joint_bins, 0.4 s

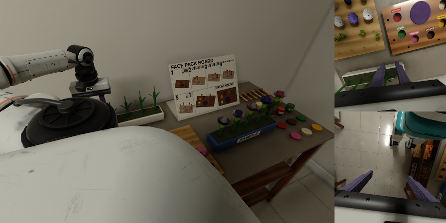R joints 99 42 -62 119 -65 115 -95, 332 -169 373, 0 0 -100, 0 100 0, 128. L joints 87 142 -96 101 -90 82 -134, 28 661 157, 0 1 -100, -100 5 0, 36. Torso joints 404. Base. Head 69 39. Camera 101 80 604, 28 72 -63, 93 -36 0

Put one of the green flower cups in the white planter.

129 128 128 127 129 129 128 255 116 140 102 188 112 94 184 71 126 128 128 128 128 128
